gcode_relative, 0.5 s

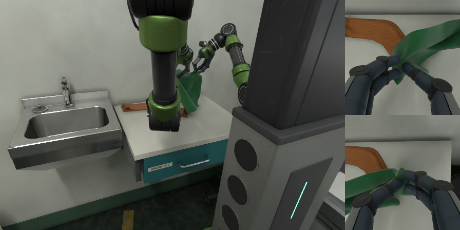R 605 -188 1039, 43 17 -89, 13 -98 -12, 0, tips 0 -7 145, 12 9 146, -12 9 146. L 539 -44 1040, 46 -5 -88, -12 -99 0, 0, tips 0 7 146, 12 -12 147, -12 -9 146. Base. Camera -356 392 1337, 81 -37 -46, -40 -91 4

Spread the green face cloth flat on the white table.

T1 G91 G1 X-81.4 Y65.3 Z36.4 A3.5 B-5.8 C-4.6 S0.0
T2 G91 G1 X-41.1 Y83.8 Z34.8 A2.2 B-9.9 C-12.1 S0.0
